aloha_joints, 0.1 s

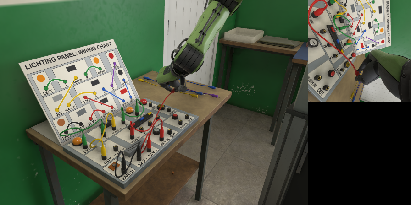R joints -41 45 112 -101 79, 96 -479 958, -63 -15 -77, 30 -95 -6, 0, tips 13 36 124, 16 58 126, 6 45 63, -10 43 56. Torso joints 920. Camera 707 59 1332, -61 -64 -47, -73 69 1
[-0.720, 0.782, 1.952, -1.768, 1.381, 0.00, 0.013, 0.036, 0.124, 0.016, 0.058, 0.126, 0.006, 0.045, 0.063, -0.010, 0.043, 0.056, 0.920]

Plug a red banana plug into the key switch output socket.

[-0.811, 0.834, 2.037, -1.641, 1.391, 0.00, 0.016, 0.051, 0.119, 0.018, 0.043, 0.121, 0.006, 0.045, 0.063, -0.010, 0.043, 0.056, 0.920]
